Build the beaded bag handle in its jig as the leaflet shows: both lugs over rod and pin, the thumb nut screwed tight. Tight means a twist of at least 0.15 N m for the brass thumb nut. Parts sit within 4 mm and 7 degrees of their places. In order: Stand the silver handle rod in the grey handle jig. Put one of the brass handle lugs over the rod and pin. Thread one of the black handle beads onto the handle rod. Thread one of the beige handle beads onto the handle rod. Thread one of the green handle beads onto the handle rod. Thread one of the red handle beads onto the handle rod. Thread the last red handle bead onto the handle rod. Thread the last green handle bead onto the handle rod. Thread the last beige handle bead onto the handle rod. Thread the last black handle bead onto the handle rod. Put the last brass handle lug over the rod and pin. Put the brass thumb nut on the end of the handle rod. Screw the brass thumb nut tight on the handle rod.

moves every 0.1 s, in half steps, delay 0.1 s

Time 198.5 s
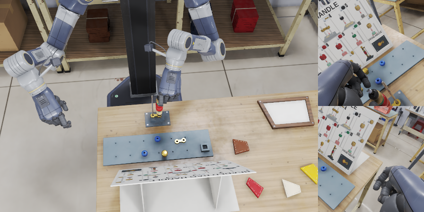C556 R420723387532594512535500406028t516517607i516576608m506544574r490540566l478539559e387727461 L499736415479598502507500600016t517475607i517432608m506456570r490460561l479461555e555737481

Lm500501503r500500502
Lr500500502l500500502
Lr500500502
Lr500500502
Lr500500502l500500501
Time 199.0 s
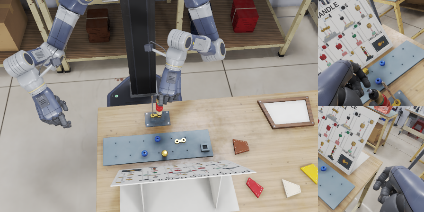C556 R420723387532594512535500406028t516517607i516576608m506544574r490540566l478539559e387727461 L499736415479598502507500600016t517475607i517432608m506457574r490460565l479461559e555737481

L504496501
L523488500
L542484496500498500500t500501500i500499500
L548504486500490500500
L546532472500480500500e502510522
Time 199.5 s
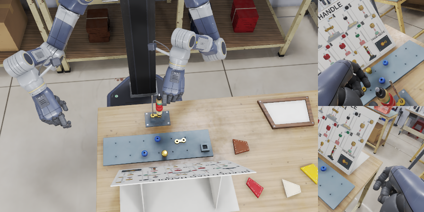C556 R420723387532594512535500406028t516517607i516576608m506544574r490540566l478539559e387726461 L505734414479598501506500600016t517475607i517431608m506457574r490460566l478461560e557737482

L545554459501470498500e495514526
L544566450501466496500e487514523
L543570448499464497500e485512518
L544570450499464497500
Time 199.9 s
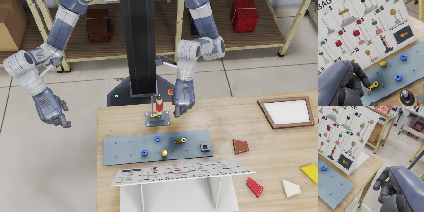C556 R420723387532594512535500406028t516517607i516576608m506544574r490540566l478539559e387727461 L515746405480598498484499599017t517476607i517431608m506457574r490460566l478461560e555740487

L543568454499464497500
L537566456499466497500
L528552464499472497500
L520534473499480497500
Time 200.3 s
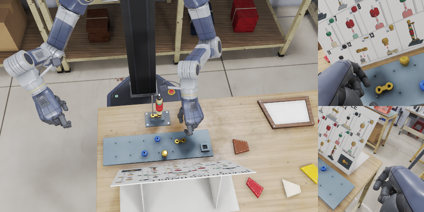C556 R420723387532594512535500406028t516517607i516576608m506544574r490540566l478539559e387727461 L523761394483598493459499591017t517476607i517431608m506457574r490460566l478461560e552741487

L512516485
L506504496500496500500
hold
hold
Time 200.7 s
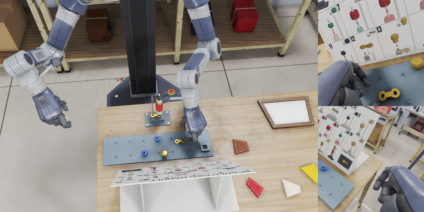C556 R420723387532594512535500406028t516517607i516576608m506544574r490540566l478539559e387727461 L525764391484598492453499588017t517476607i517431608m506457574r490460566l478461560e552741486

hold
hold
L499498502
hold
L499498502
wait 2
L495512496498502499500
L488526491
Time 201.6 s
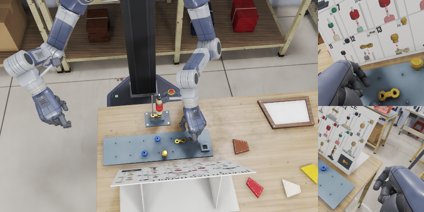C556 R420723387532594512535500406028t516517607i516576608m506544574r490540566l478539559e387727461 L525764391484598492453500588017t517476607i517431608m506457574r490460566l478461560e552741486

L488530493
L491526495
L494522498500502500500
L498518499
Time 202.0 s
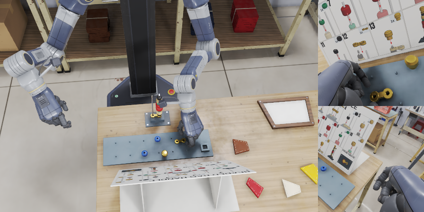C556 R420723387532594512535500406028t516517607i516576608m506544574r490540566l478539559e387727461 L523770389485598492454500589017t517476607i517431608m506457574r490460566l478461560e551741486

L500510500
L499504502
hold
Lt501495500i501505500
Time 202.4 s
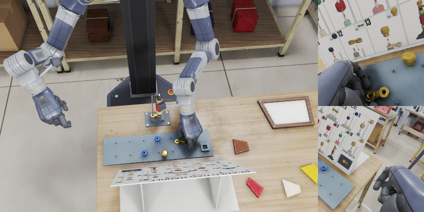C556 R420723387532594512535500406028t516517607i516576608m506544574r490540566l478539559e387727461 L522773389485598492455500589017t517476607i517431608m506457574r490460566l478461560e550742487

Li501506500
L502498501i500506500
Lt500498500i500506500
Li501506500
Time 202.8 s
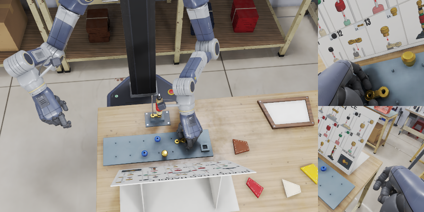C556 R420723387532594512535500406028t516517607i516576608m506544574r490540566l478539559e387727461 L522772389485598492455500589009t518471607i518437608m506457574r490460566l478461560e551742486

Lt500498500i501506500
Lt500501499i500501499
Lt500496498i500504497m500500499r500500499l501500499
Lt501492496i502508495m500500497r500500497l501500497
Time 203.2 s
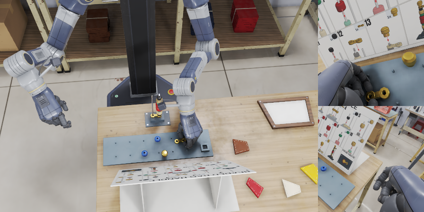C556 R420723387532594512535500406028t516517607i516576608m506544574r490540566l478539559e387727461 L522772389485598492455500589008t517471607i518441609m506457574r490460566l478461560e551741486

Lt501489495i502510494
Lt501491495m500500497r500500497l501500497
L501496503t501489495i502513493m500500497r500500497l501500497e508496496
L501478503m500500497
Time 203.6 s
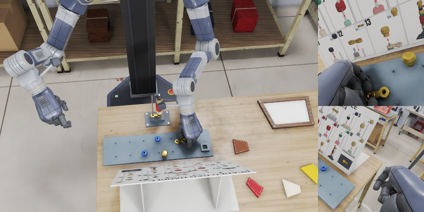C556 R420723387532594512535500406028t516517607i516576608m506544574r490540566l478539559e387727461 L522772389485598492455500589006t518469607i518440608m506457570r490460562l479461556e551741486

L500458504m500500497r500500497l500500498
L494440511497502501500t500489494m500500497r500499497l500500498
L487426517
L484416522499504504500m500500497r500499498l500499498
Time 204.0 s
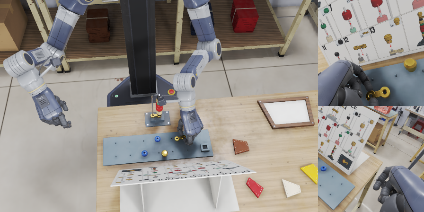C556 R420723387532594512535500406028t516517607i516576608m506544574r490540566l478539559e387727461 L521762390484598491455501589006t519469607i519441609m506457566r490460559l479461553e552740484

L478410524499506504500e514480469
L474410529499506504500e516476463
L471414532500506504500m500499499r500499499l500499499
L466418541500506506500
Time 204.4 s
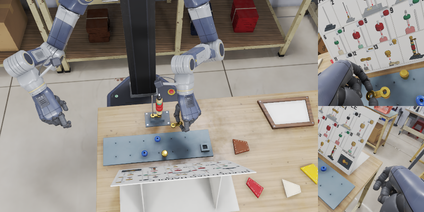C556 R420723387532594512535500406028t516517607i516576608m506544574r490540566l478539559e387727461 L516743396481598491459501591006t519469607i519440609m506457564r490459557l479460552e555736477

L456424550498506506500
L450432556499506504500m500499499r499499499l500499500
L446442559499506504500
L453460553
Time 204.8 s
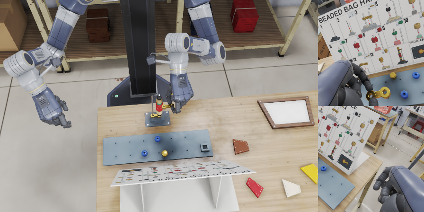C556 R420723387532594512535500406028t516517607i516576608m506544574r490540566l478539559e387727461 L506728406477597490463501593006t519469607i519440609m506455563r490458556l478459551e552732470

L463480544501502503500e488492481
L470502534501502503500
L480516525
L490514516
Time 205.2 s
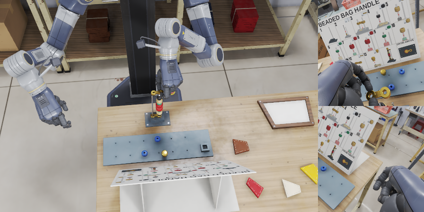C556 R420723387532594512535500406028t516517607i516576608m506544574r490540566l478539559e387727461 L498725415476597490464500593006t519469607i519440609m506455562r490458556l478458551e550733469

hold
hold
hold
hold
hold
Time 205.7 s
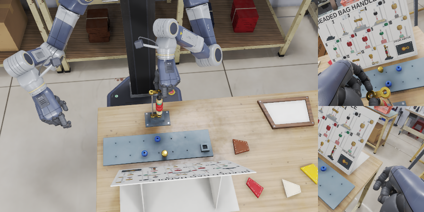C556 R420723387532594512535500406028t516517607i516576608m506544574r490540566l478539559e387727461 L497726416476597491464500593006t519469607i519440609m506455562r490458556l478458551e549733469

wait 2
L504506501505502498500
L506510500510504495500
L506512500
L504512501503502499500
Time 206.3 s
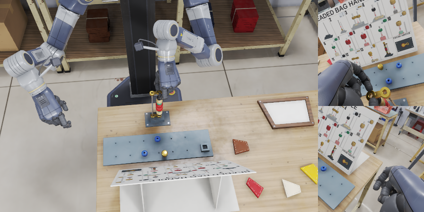C556 R420723387532594512535500406028t516517607i516576608m506544574r490540566l478539559e387727461 L498728415478597496466496594006t519469607i519440609m506455562r490458556l478458551e550733469

L501512503
L501512503
L501516503
L501516503t500492495i501509495r500499500
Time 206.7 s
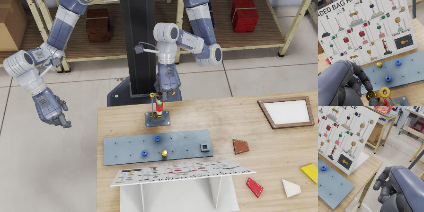C556 R420723387532594512535500406028t516517607i516576608m506544574r490540566l478539559e387727461 L498732416478597496467496594006t519469607i519440609m506455562r490458556l478458551e550735472

L502512501t500497499i500503499r500499500
Lt500501500i500499500r500501500
Lt500503500i500498500r500501500
Lt500504500i500496500
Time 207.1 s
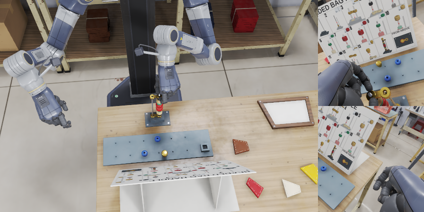C556 R420723387532594512535500406028t516517607i516576608m506544574r490540566l478539559e387727461 L498733415478597496466496594008t519470607i519439609m506455562r490458556l478458551e550735473

Lt500505502i500495500
Lt499506499i499492499m500501505r500501502l501502502
Lt499503499m500502507r500501506l501502503
Lt499501498i499496499m500501508r500501506l500502506
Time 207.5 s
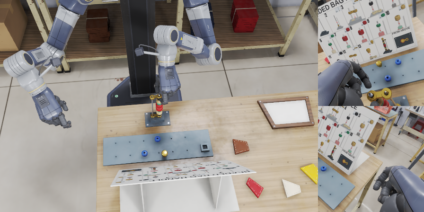C556 R420723387532594512535500406028t516517607i516576608m506544574r490540566l478539559e387727461 L498733415478597496466496594018t518477607i518431608m506456567r490459559l479460553e550735473

Li499499500m500500506r500500503
Lm500500505r500500502l500500502
Lt499500500r500500502l501500502
hold
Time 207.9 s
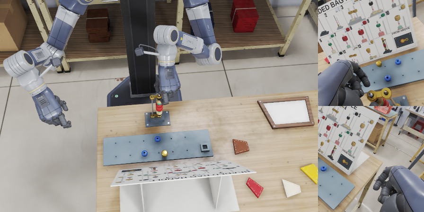C556 R420723387532594512535500406028t516517607i516576608m506544574r490540566l478539559e387727461 L498733415478597496466496594018t517476606i517430608m506457574r490459564l479461558e550735473

Lr500500502
Lr500500502l500500501
Ll500500501
Lt501502504i500496505m500500504
Lt501511514i501485515m499495523
Lt502524517i503473516m498472544
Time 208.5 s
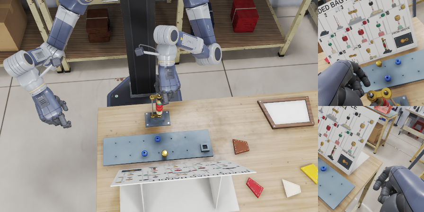C556 R420723387532594512535500406028t516517607i516576608m506544574r490540566l478539559e387727461 L498733415478597496466496594024t518479612i517424616m507457582r490459566l478461560e550735473

Lt501531512i503473510m497448544
Lt498523504i506481502m498446526
Lt497511499m503463506
Lt497504498i503497499
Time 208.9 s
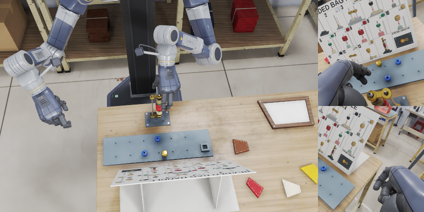C556 R420723387532594512535500406028t516517607i516576608m506544574r490540566l478539559e387727461 L498733415478597496466496594096t517510624i523396625m504400626r490459566l479461560e550735473

Lt498502499m502494499
Lm501498500
hold
hold
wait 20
